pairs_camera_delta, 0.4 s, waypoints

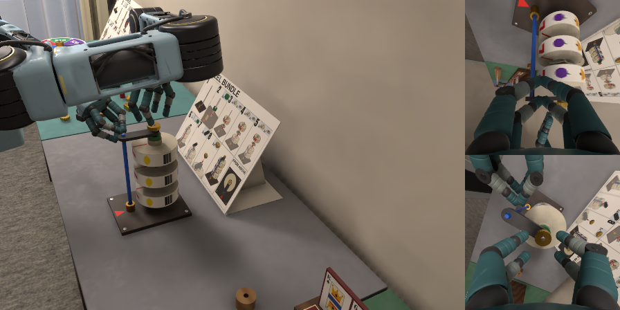R -197 -101 1037, -5 84 53, 51 -44 74, 40, tips 19 -28 131, 19 28 131, -19 28 131, -19 -28 131. L -292 -57 1072, 65 75 -5, 55 -42 72, 0, tips 19 2 130, 19 -7 131, -19 -5 131, -19 5 131. Base. Camera 768, 5 -84 -53

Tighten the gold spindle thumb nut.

R: position x=-19 y=-8 z=-17 rotation rx=+0.8 ry=-13.1 rz=-8.4 thumb thumb_x=+0 thumb_y=+0 thumb_z=+0 index index_x=+0 index_y=+0 index_z=+0 middle middle_x=+0 middle_y=+1 middle_z=+0 ring ring_x=+0 ring_y=+0 ring_z=+0 | L: position x=-4 y=-3 z=+5 rotation rx=+0.5 ry=+0.6 rz=+1.1 thumb thumb_x=+0 thumb_y=-24 thumb_z=-17 index index_x=+0 index_y=+37 index_z=-29 middle middle_x=+0 middle_y=+38 middle_z=-31 ring ring_x=+0 ring_y=-38 ring_z=-31 | base forward=+0 left=-1 turn_left=+0.0
